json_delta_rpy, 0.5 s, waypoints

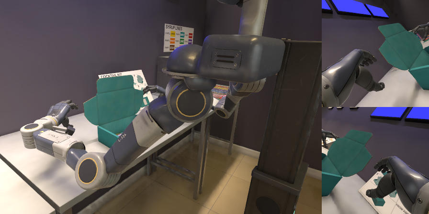R 661 -241 1031, 52 65 -56, 35 43 83, 70, tips 15 4 124, 21 89 126, 4 89 125, -12 90 121, -28 92 108. L 663 229 1032, 51 -66 -56, -34 44 -83, 70, tips 15 -4 124, 21 -90 126, 4 -89 125, -13 -90 122, -27 -89 109. Base. Camera -174 609 1368, 62 -72 -31, -75 -66 4

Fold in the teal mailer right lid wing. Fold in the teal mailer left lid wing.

{"right": {"position": {"x": 0.0, "y": 0.0, "z": -6.7}, "thumb": {"thumb_x": 0.0, "thumb_y": 0.1, "thumb_z": 0.0}, "index": {"index_x": 0.0, "index_y": 0.5, "index_z": -0.1}, "little": {"little_x": 0.2, "little_y": 0.2, "little_z": -0.2}}, "left": {"position": {"x": 0.2, "y": 0.1, "z": -6.4}, "thumb": {"thumb_x": 0.1, "thumb_y": -0.2, "thumb_z": 0.0}, "index": {"index_x": 0.0, "index_y": -0.2, "index_z": 0.0}, "middle": {"middle_x": 0.0, "middle_y": -0.2, "middle_z": 0.0}, "ring": {"ring_x": 0.0, "ring_y": -0.2, "ring_z": 0.0}, "little": {"little_x": -0.5, "little_y": -2.9, "little_z": -1.2}}, "base": {"forward": 0.1, "left": -0.1, "turn_left": 0.0}}
